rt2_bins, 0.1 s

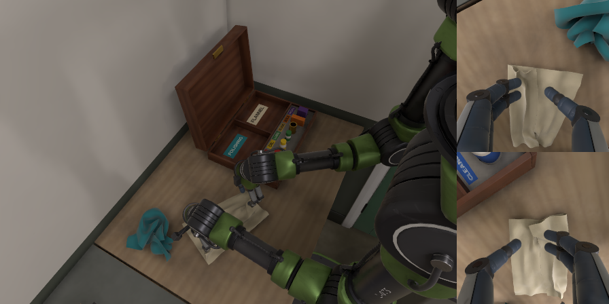R 425 -28 66, -4 1 -100, -91 40 4, 36, tips 0 -27 145, 12 26 146, -12 26 146. L 477 167 64, -4 2 -100, 91 -41 -4, 36, tips 0 27 146, 12 -26 146, -12 -26 147. Base. Camera 190 446 983, 33 -52 -79, -87 -50 -3

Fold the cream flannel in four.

0 127 128 127 129 129 129 182 128 128 128 128 128 128 128 128 128 128 129 127 129 129 129 181 128 128 128 128 128 128 128 128 128 128 128 128
